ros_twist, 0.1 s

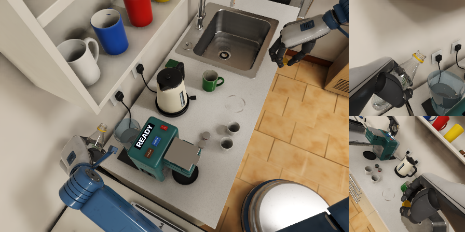R 620 129 297, 4 -3 -100, 42 91 -1, 18, tips 21 43 176, 33 77 177, 8 86 177, -15 61 80, -31 60 72. L 525 932 223, 30 -19 -93, -80 -58 -14, 0, tips 22 -49 173, 32 -75 178, 6 -66 174, -17 -71 171, -38 -91 155. Camera 166 699 979, 47 -10 -88, -30 -95 -5

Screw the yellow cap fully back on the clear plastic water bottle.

right_twist: {linear: {x: 0.000, y: 0.000, z: 0.000}, angular: {x: 0.00, y: 0.00, z: 0.00}}
right_gripper: {position: 0.002}
right_thumb: {thumb_x: 0.000, thumb_y: 0.000, thumb_z: 0.000}
right_index: {index_x: 0.000, index_y: 0.000, index_z: 0.000}
right_middle: {middle_x: 0.000, middle_y: 0.000, middle_z: 0.000}
right_ring: {ring_x: 0.000, ring_y: 0.000, ring_z: 0.000}
right_little: {little_x: 0.000, little_y: 0.000, little_z: 0.000}
left_twist: {linear: {x: 0.000, y: 0.000, z: 0.000}, angular: {x: 0.00, y: 0.00, z: 0.00}}
left_gripper: {position: 0.000}
left_thumb: {thumb_x: 0.000, thumb_y: 0.000, thumb_z: 0.000}
left_index: {index_x: 0.000, index_y: 0.000, index_z: 0.000}
left_middle: {middle_x: 0.000, middle_y: 0.000, middle_z: 0.000}
left_ring: {ring_x: 0.000, ring_y: 0.000, ring_z: 0.000}
left_little: {little_x: 0.000, little_y: 0.000, little_z: 0.000}
